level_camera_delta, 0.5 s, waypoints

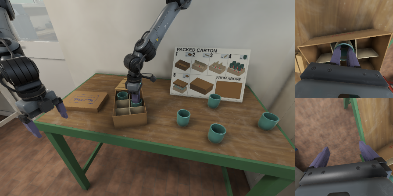R -361 352 355, 0 100 0, 42 0 91, 94. L -67 416 575, 0 100 0, -20 0 -98, 23. Base. Camera 484, -1 57 82, 100 2 0

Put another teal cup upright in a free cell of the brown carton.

R500500500 L500495500499500500490 B500500500
